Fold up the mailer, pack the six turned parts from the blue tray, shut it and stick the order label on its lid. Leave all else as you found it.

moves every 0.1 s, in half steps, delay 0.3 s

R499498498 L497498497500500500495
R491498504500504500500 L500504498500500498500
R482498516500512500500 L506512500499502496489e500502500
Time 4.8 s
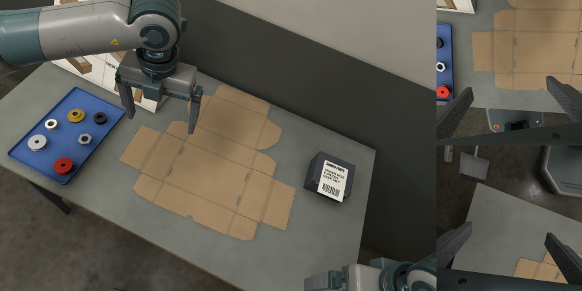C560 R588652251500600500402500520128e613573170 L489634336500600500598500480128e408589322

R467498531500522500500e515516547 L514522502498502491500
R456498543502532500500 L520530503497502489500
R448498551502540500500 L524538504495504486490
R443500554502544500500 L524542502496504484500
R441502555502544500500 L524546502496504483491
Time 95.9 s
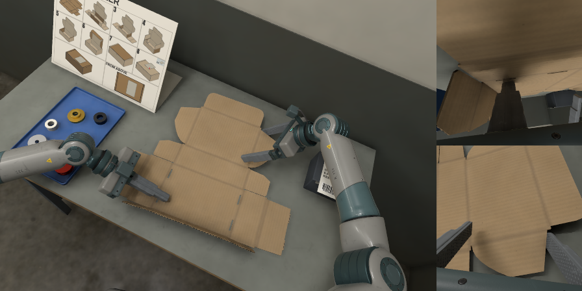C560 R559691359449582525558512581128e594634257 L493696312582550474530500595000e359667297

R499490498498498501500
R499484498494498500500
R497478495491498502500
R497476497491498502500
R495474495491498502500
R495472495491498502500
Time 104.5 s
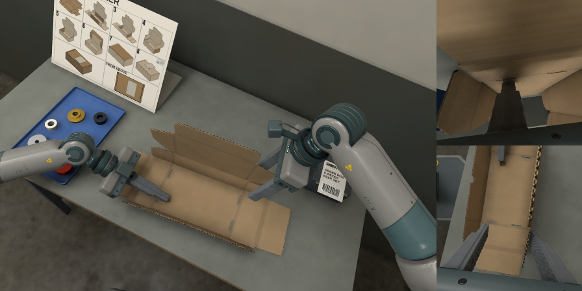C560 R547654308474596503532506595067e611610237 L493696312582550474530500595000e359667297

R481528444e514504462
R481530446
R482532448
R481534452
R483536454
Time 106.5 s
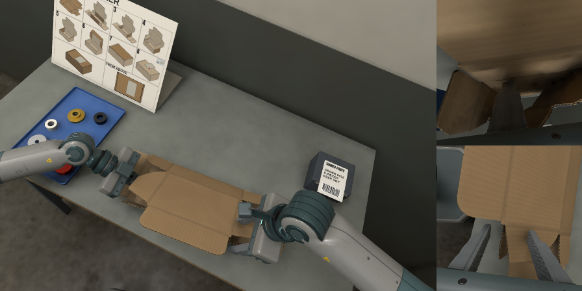C560 R539673283475597508532500595064e617616219 L493696312582550474530500595000e359666297

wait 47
R501486511
R504470524
R510452544
R513440561
R521436573e488476548
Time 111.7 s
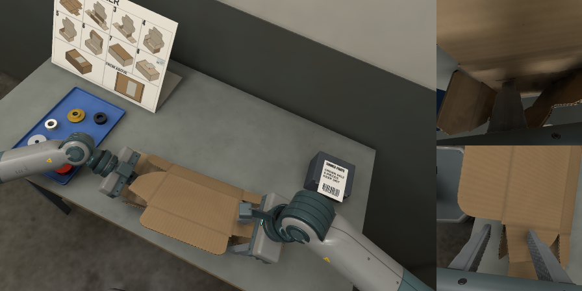C560 R539672283475597508532500595064e616616220 L493696312582550474530500595000e359666297

R525438579
R530444584
R533450589
R534460593
R533468597
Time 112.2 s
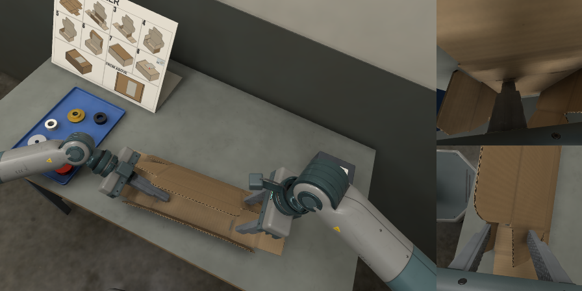C560 R543661296475597508532501595064e614612229 L493696312582550474530500595000e360667297

R539478597498500500500
R544484596496500501500
R552492588494500500500
R561496577492500500500
R574500558493500496500
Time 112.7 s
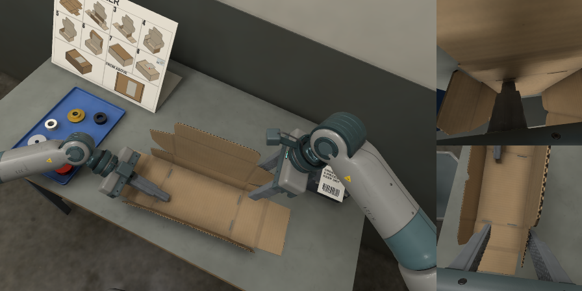C560 R550654314475596507531502595064e609610241 L493696312582550474530500595000e359667297

R587504539496500493500
R588508518498500491500e502488500
R581510506498500491500 Le506504501
R556506500e504494493
hold
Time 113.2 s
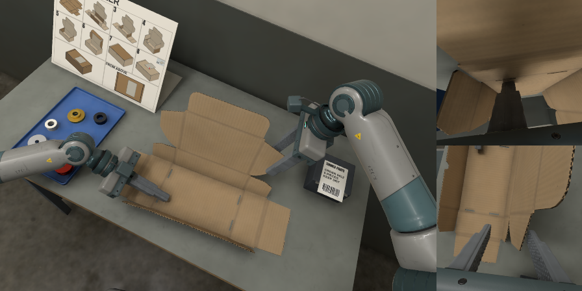C560 R563654327475597502531506595064e605609247 L493696312582550474530500595000e359667297

hold
hold
hold
hold
R508510500503500505492
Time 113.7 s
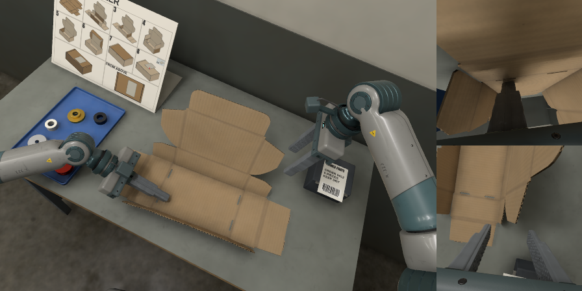C560 R572655327478598501531506595064e606608246 L493696312582550474530500595000e359667297

R517522498506500510477
R528538497510502517500
R532552496513502522462
R533558494514502526500
R528558495514502526460
R522558495516502527484
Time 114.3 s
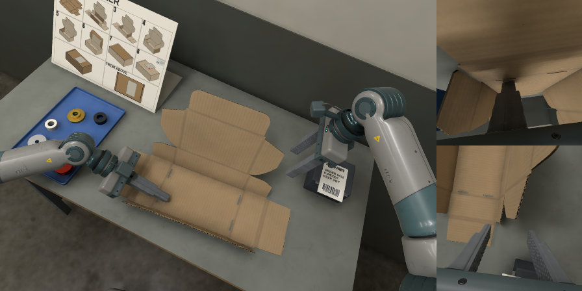C560 R575658327473596504531505595064e609611241 L493696312582550474530500595000e359667297

R513556497516502527485
R506558500514502524500
R500558502513500522500
R493564504509500515500
R486572505504500509500
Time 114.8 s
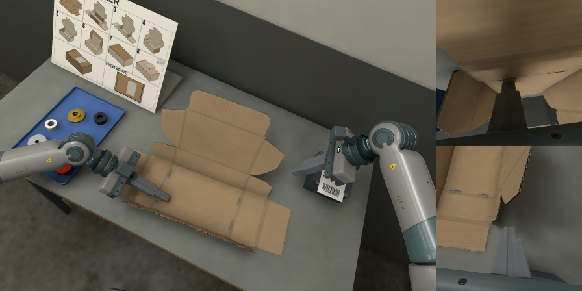C560 R579670326456589514532501595000e612619232 L493696312582550474530500595000e359667297

R474576506
R463574507
R456566510
R452558509
R453544505
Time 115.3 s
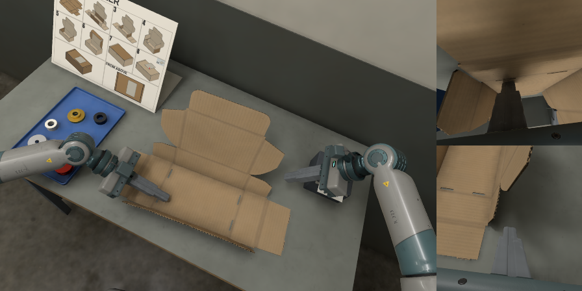C560 R577683327448584517532500595000e611627230 L493696312582550474530500595000e359667297

R456532493
R457520475e507500481
R454512455500502500500
R453506443499508498500
R454502437497514495500
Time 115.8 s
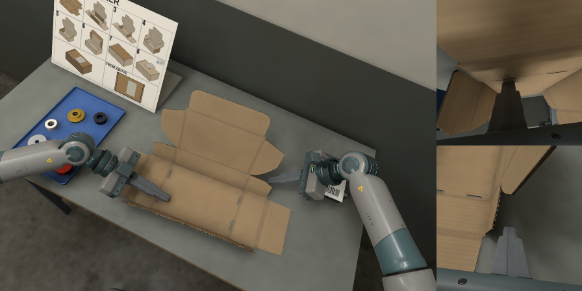C560 R568693327448584517532500595000e610630231 L493696312582550474530500595000e359667297

R456500439494522492500
R454500447492528492500
R447502456490532489500
R442500467488534489500
R440490483489534487500
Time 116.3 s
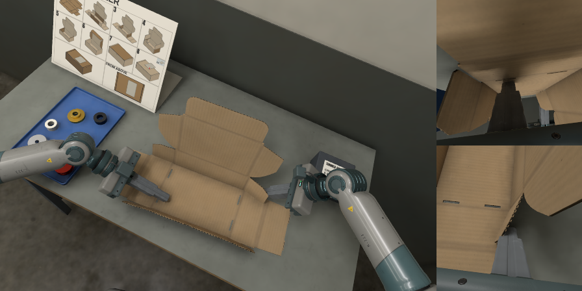C560 R561694317453586521540499592000e615627220 L493696312582551474530500595000e359666297

R437484496488536489500
R436488508490534491500
R437492519489532493500
R448496526491526496500
R458496527492520498500
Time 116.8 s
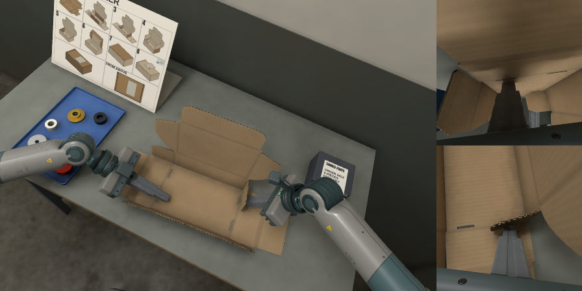C560 R549693312466591524560502580000e614627223 L493696312582550474530500595000e359667297

R474498520494514499500
hold
hold
hold
hold
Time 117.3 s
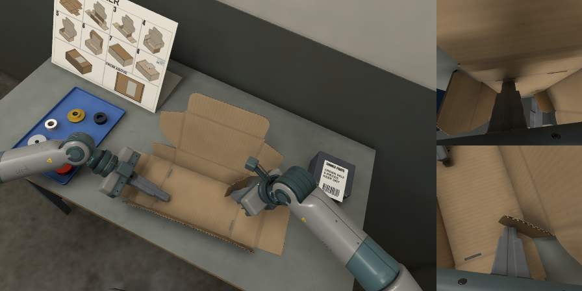C560 R541692316472593524572504569000e610629232 L493696312582550474530500595000e360667297

hold
R505500495500492500500
R515498491499484498500
R529498483497472495500
R541498477494466490500
R553500468491462487500
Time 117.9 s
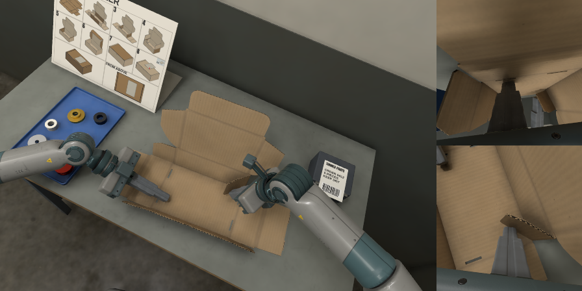C560 R541692316472593523571504570000e610628232 L493696312582550474530500595000e359667297

R561502462485464486500
R566502453481466485500
R567502447479470484500e508476494
R561502437481472485500
R555502429483474485500
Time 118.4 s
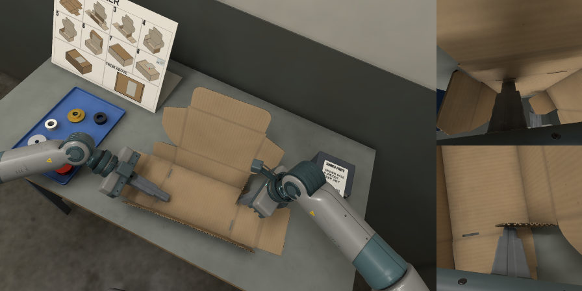C560 R550692310475596512554504584000e612625230 L493696312582550474530500595000e359667297

R542498424487476486500
R528498421489478487500
R510498420490484489500
R499502421494488490500
R492504419496492493500
